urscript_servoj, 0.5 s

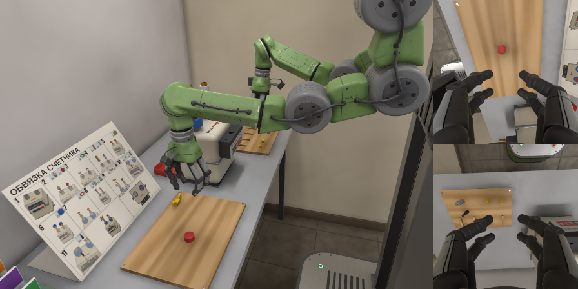R joints 13 -28 64 75 134 133 29, 448 -268 886, 11 2 -99, 0 100 2, 41, tips 18 -29 147, 18 29 146, -18 28 146, -18 -29 146. L joints 7 -12 73 38 138 122 -59, 514 252 865, 0 0 -100, 98 -17 0, 44, tips 19 30 146, 18 -30 147, -18 -30 146, -18 31 147. Torso joints 736. Base. Camera 147 891 1370, 35 -81 -46, -93 -36 -7
servoj([0.2189, -0.4871, 1.1217, 1.3062, 2.3314, 2.3237, 0.5139]) # right
rq_move(171) # right
set_thumb([0.018, -0.029, 0.147]) # right
set_index([0.018, 0.029, 0.146]) # right
set_middle([-0.018, 0.028, 0.146]) # right
set_ring([-0.018, -0.029, 0.146]) # right
servoj([0.1254, -0.2070, 1.2655, 0.6632, 2.4039, 2.1344, -1.0368]) # left
rq_move(166) # left
set_thumb([0.019, 0.030, 0.146]) # left
set_index([0.018, -0.030, 0.147]) # left
set_middle([-0.018, -0.030, 0.146]) # left
set_ring([-0.018, 0.031, 0.147]) # left
set_torso([0.736])
set_base([0.000, 0.000, 0.0000])

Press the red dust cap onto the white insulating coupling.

servoj([0.3365, -0.3324, 1.0674, 1.0334, 2.2175, 2.3554, 0.3708]) # right
set_thumb([0.018, -0.028, 0.146]) # right
set_middle([-0.018, 0.029, 0.146]) # right
servoj([0.2072, -0.1470, 1.0072, 0.6683, 2.5563, 1.8504, -0.9643]) # left
rq_move(165) # left
set_thumb([0.019, 0.031, 0.146]) # left
set_index([0.018, -0.031, 0.147]) # left
set_middle([-0.018, -0.031, 0.146]) # left
set_base([0.000, 0.000, -0.0001])
